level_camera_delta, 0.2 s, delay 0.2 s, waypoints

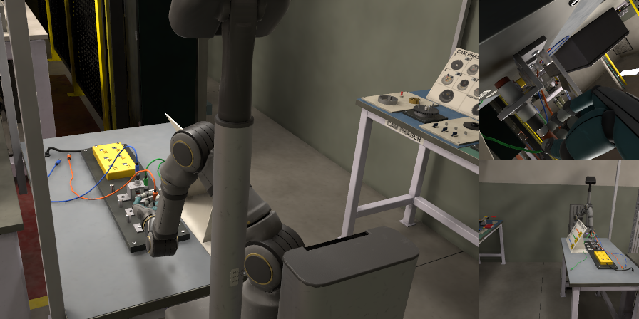R -201 708 1206, 26 -9 96, -96 4 27, 6, tips 12 28 104, 20 47 105, 3 47 105. Base. Camera 1702, 2 43 90, 100 -5 0

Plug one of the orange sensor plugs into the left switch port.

R501508499499500500494t505521492i497487494m501491496 B500500500
